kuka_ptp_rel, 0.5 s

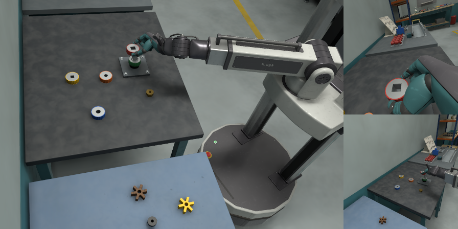R joints 35 87 48 -48 -44 123, 576 -477 124, 69 -36 -63, -47 -88 -1, 26, tips 15 14 122, 15 77 123, 7 33 70, -8 28 65, -17 31 57. Torso joints 615. Base. Camera 1112 387 1015, -43 -44 -78, -83 54 15

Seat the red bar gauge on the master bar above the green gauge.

PTP_REL {A1 1.10, A2 0.16, A3 -4.4, A4 0.06, A5 -0.88, A6 0.10}
GRIP(10.2)
SET_ring({ring_x 0.1, ring_y 0.7, ring_z -0.9})
